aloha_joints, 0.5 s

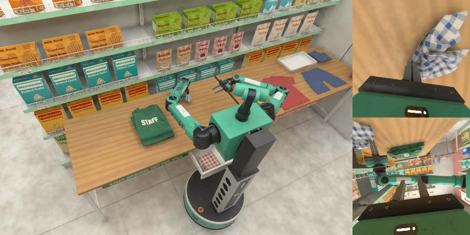R joints 54 62 -62 106 144 -51 -78, 545 -171 1054, 1 97 -26, -100 1 0, 33. L joints 79 5 -98 50 86 -74 -74, 735 14 848, 3 -1 -100, 86 -51 3, 2. Torso joints 670. Base. Camera -528 764 2359, 56 -30 -77, -43 -90 4
[1.376, 0.082, -1.711, 0.871, 1.502, -1.300, -1.290, 0.02, 0.949, 1.075, -1.090, 1.845, 2.505, -0.891, -1.357, 0.30, 0.670, 0.000, 0.000, 0.000]

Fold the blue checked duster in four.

[1.495, 0.255, -1.675, 1.237, 1.530, -1.368, -1.007, 0.00, 0.947, 1.075, -1.090, 1.844, 2.505, -0.891, -1.360, 0.30, 0.671, 0.000, 0.000, 0.000]
